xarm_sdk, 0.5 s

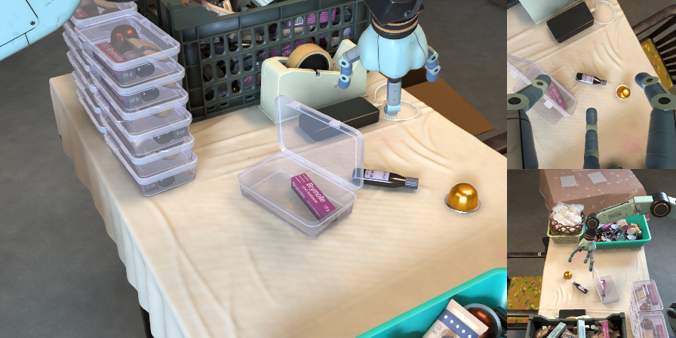R 464 566 194, -3 36 -93, 97 -23 -12, 97, tips 0 -73 146, 68 39 147, -15 9 147. Camera 565 -308 692, -28 76 -58, 95 32 -4
arm.set_servo_cartesian([463.6, 566.3, 194.3, -172.7, -19.7, 74.3])
arm.set_gripper_position(579)
arm.move_thumb(0.0, -73.3, 146.3)
arm.move_index(67.8, 38.9, 146.5)
arm.move_middle(-15.4, 9.0, 146.6)

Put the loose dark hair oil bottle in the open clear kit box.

arm.set_servo_cartesian([462.5, 595.3, 173.2, -179.2, -15.8, 39.0])
arm.move_thumb(0.0, -73.4, 146.2)
arm.move_index(67.3, 39.0, 146.7)
arm.move_middle(-15.8, 8.7, 146.8)
